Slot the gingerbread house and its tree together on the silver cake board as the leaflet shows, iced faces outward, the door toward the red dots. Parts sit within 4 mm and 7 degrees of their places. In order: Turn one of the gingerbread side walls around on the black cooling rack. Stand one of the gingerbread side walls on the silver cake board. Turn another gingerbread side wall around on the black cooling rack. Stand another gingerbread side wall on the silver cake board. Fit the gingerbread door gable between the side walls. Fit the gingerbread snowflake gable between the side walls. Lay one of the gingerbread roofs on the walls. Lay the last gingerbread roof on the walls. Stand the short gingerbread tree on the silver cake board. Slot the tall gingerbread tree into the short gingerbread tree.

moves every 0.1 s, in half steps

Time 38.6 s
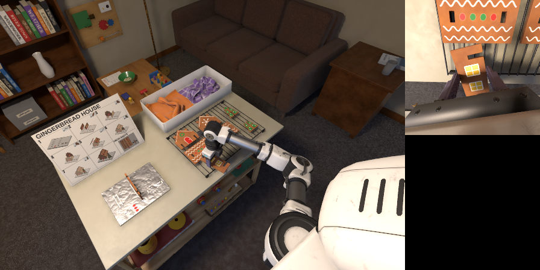C551 R506742405500600500564500577059e585695363

R505500497500598500500e502508495
R505502497500598500500e506496499
R506502499500596500500e504502498
R505502497500596500500e503506496
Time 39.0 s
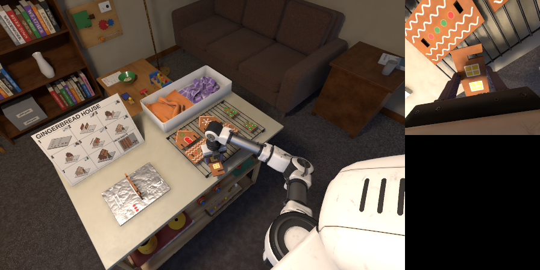C551 R507742405500600500596500528059e586696362

R505504496500598500500e506498499
R505504497500598500500e505502497
R505506497500596500500e501516493
R504506498498590501500e502508495
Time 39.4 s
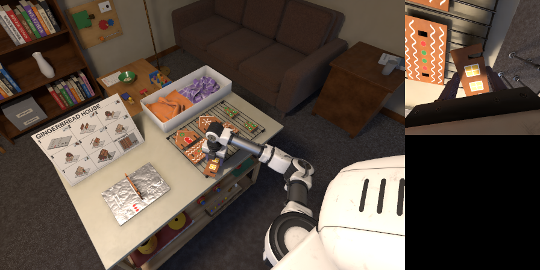C551 R508743404500600500589500454059e586698361

R503512496500580500500e505496497
R504522498500558500500e506502495
R503534496500536500500e503516492
R502534499500516500500
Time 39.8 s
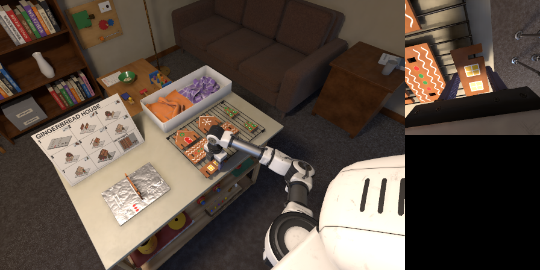C551 R508747403500600500568500426059e587699360

R500524500
R500510500
hold
R500502500500500500500
hold
